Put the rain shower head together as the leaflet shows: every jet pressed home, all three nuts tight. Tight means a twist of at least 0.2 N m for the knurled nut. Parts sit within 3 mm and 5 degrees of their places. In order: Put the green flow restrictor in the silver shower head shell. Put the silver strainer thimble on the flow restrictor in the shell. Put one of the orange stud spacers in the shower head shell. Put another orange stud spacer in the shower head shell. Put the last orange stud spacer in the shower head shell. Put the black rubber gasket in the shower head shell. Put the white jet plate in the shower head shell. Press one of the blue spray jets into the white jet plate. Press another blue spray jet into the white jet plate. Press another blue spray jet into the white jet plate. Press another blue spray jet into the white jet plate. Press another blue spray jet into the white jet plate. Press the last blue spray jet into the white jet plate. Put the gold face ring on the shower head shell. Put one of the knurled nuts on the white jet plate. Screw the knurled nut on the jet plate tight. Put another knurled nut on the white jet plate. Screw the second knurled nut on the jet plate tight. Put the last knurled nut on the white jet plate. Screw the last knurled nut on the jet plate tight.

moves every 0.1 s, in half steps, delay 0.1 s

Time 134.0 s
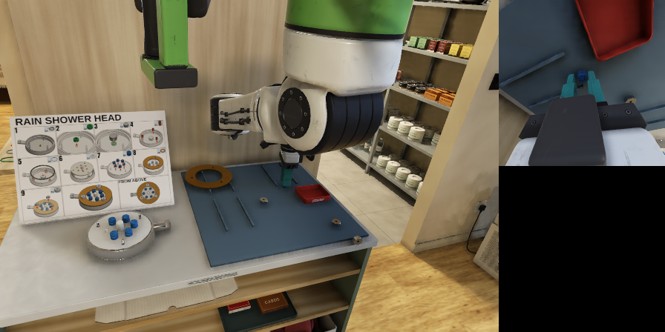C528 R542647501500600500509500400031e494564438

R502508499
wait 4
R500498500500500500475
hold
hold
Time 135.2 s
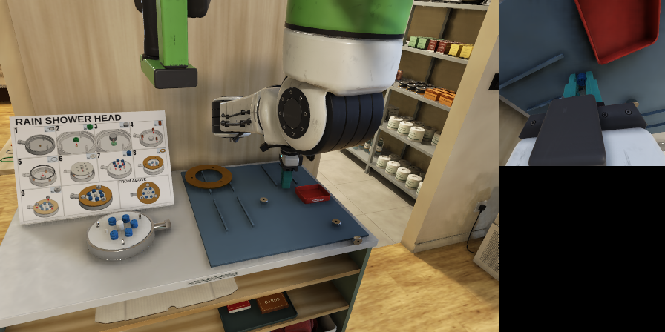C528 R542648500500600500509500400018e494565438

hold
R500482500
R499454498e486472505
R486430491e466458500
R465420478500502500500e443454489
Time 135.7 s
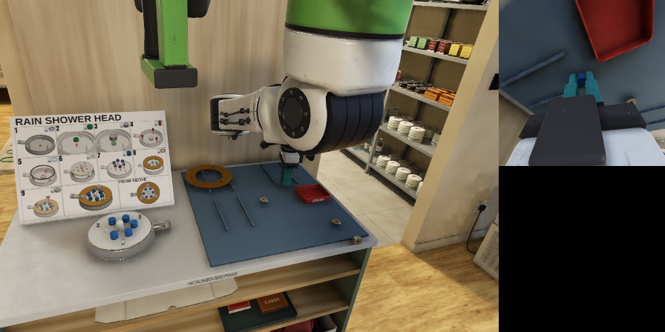C528 R542642500500600500509500400018e491560438

R442430463
R424450449498502501500
R413472443497504500500
R408488440e417492435
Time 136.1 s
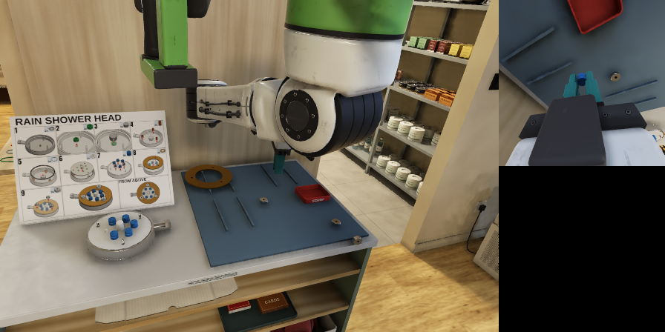C528 R529629492500600501507501400018e473554429

R405496440500504500500e421490431
R406498438500504500500e426490427
R408500440497504500500e433494423
R406500438497504500500e439494421
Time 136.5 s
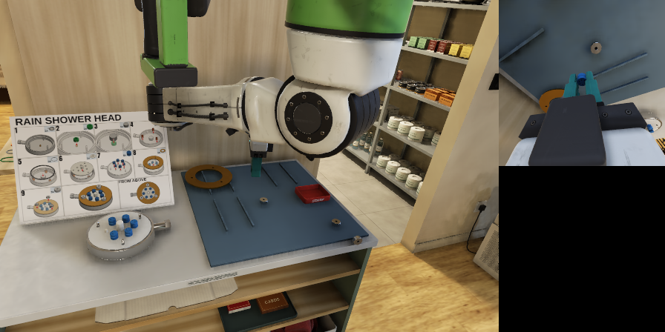C528 R511628481500600501505501400018e461552417

R408500440500506500500e443494417
R408500440e448490416
R406498441498504501500
R405498440498504501500
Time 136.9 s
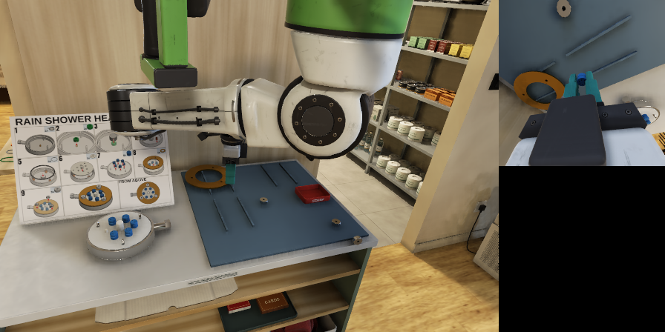C528 R489628466500600500501500400018e446550395

R406500438500504500500
R408500440500504500500e472488416
R408500440500504500500e477484419
R406500441500504500500e481486421
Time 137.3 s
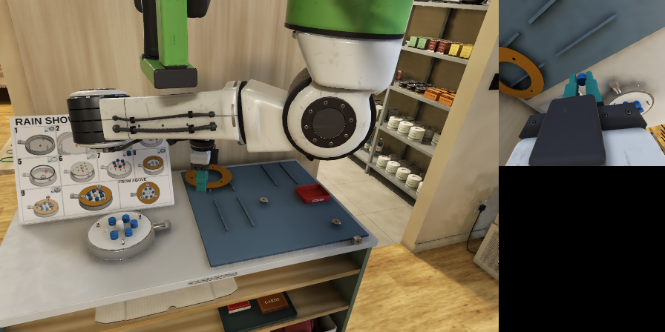C528 R472628455500600500498500400018e441549380

R406500438500504500500e487490424
R408498440e491490426
R408498440500504500500e495492430
R406500441e497492436
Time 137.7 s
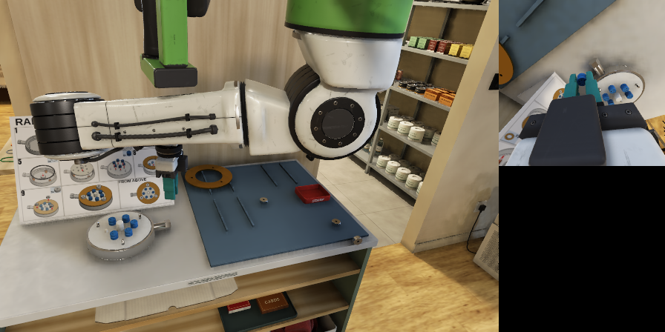C528 R450628440500600500495500400018e438546360

R406500441498504501500
R408502440498504501500
R411510440500504500500
R415520445e506508461
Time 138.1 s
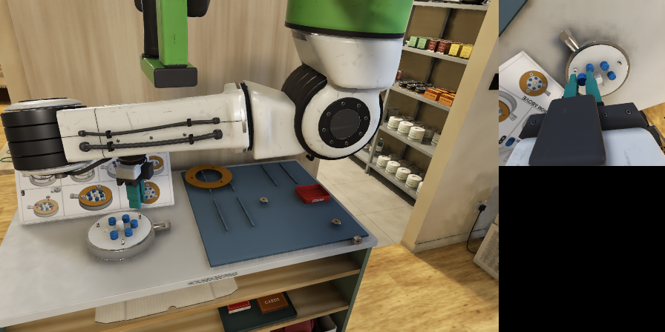C528 R430629427500600500492500400018e438546348

R432528456e504510478
R457536472
R478530487
R493514495
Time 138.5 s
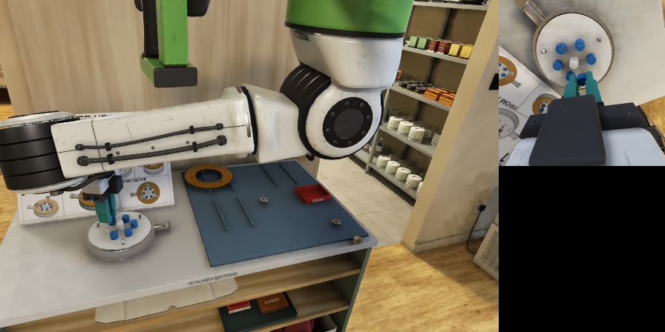C528 R417635419501600500491500400018e439549345

R499502498
hold
hold
R500508500
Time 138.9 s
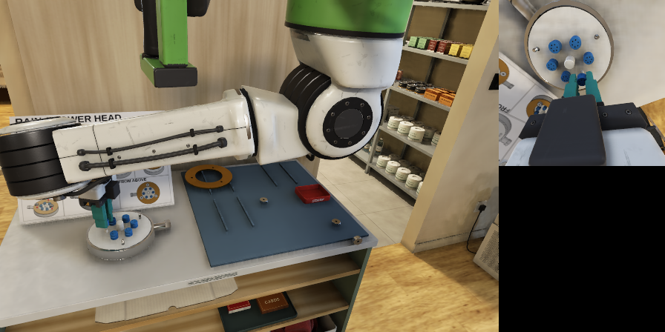C528 R417636419500600500491500400018e439549344

R499516498
R500518500
R500516500
R502514499
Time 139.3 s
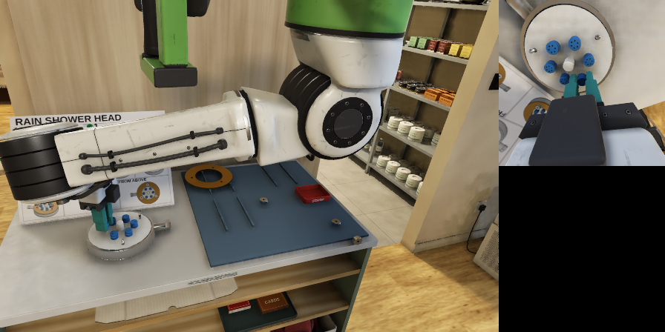C528 R416640419500600500491500400018e440552345

R502512499
R500512500
R500512500
hold
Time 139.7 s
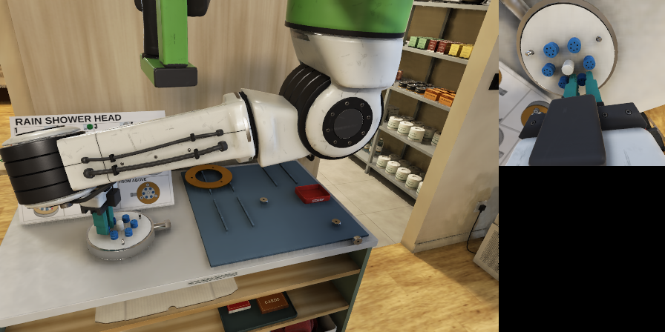C528 R417642419500600500491500400018e440553345

R500508500
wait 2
R500500500
R500494500
hold
R500494500
hold
